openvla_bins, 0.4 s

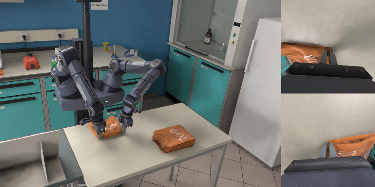R -249 262 1461, -1 81 58, -46 -52 72, 8. L -113 237 1531, -23 85 48, 43 53 -73, 8. Base. Camera 898, 6 -90 -43

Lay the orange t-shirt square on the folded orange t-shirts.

127 127 130 128 128 129 16 127 127 130 128 128 128 15 128 128 128
